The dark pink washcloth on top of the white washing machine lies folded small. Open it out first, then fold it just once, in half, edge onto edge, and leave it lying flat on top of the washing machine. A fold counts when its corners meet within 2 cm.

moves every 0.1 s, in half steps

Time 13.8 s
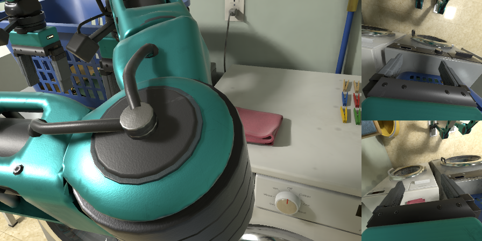C532 R481565347500600500409500541094e495532278 L417575406500600500409500542094e346530422

R500500500500500500494
R509504511504512498500
R523508528508532497485
R539514547514552496500
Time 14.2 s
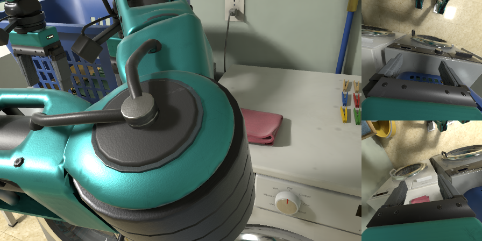C532 R485567352502600504417499555078e495532279 L417575406500600500409500542094e346530422

R549518562521566494487e507496517
R555520567524574491500
R560522571525580493487
R560520571525578493500
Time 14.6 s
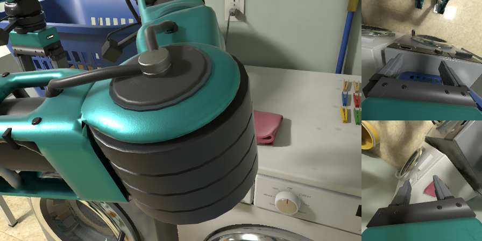C532 R497571366513598517459490590056e497529284 L417575406500600500409500542094e346530422

R557520569524578491488
R558520567524578491500
R560520565525578493493
R555526562521568494500
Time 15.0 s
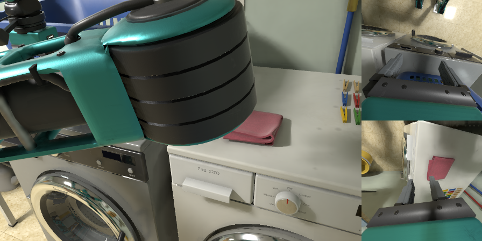C532 R510576381530593520514475596041e498523294 L417575406500600500409500542094e346530422

R549536556514554496500
R544548549506534500500e503506564
R540560546499514504500e503520561
R535568542495502509500e498516562
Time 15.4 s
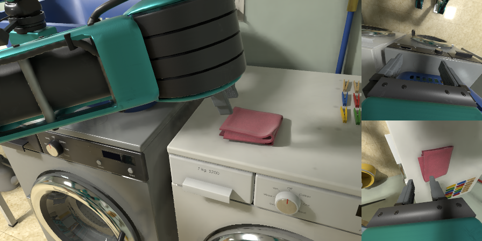C532 R519588391532594515534474590041e499524309 L417575406500600500409500542094e346530422

R534570540493500508500
R528560535493500508500
R520544526495498506500
R514524515
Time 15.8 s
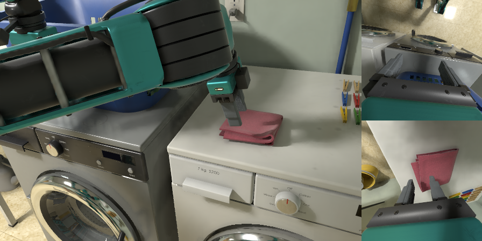C532 R525599398527596511535480592041e497527321 L417575406500600500409500542094e346530422

R505510507
hold
hold
R500502500
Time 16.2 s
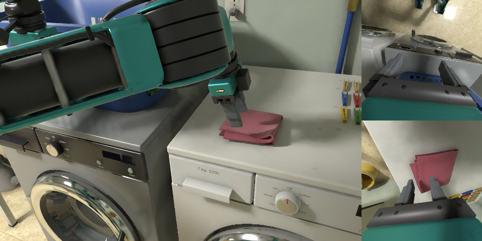C532 R525600399527596511535479592041e497528322 L417575406500600500409500542094e346530422

R501520498500502500500
R501540496500502500497
R502548494
R501544496
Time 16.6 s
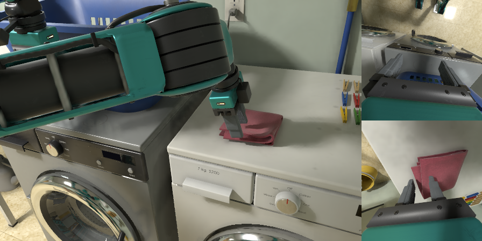C532 R525608398527596511535480591038e497531323 L417575406500600500409500542094e346530422

R501526498500502500500
hold
R500500500500500500500
hold
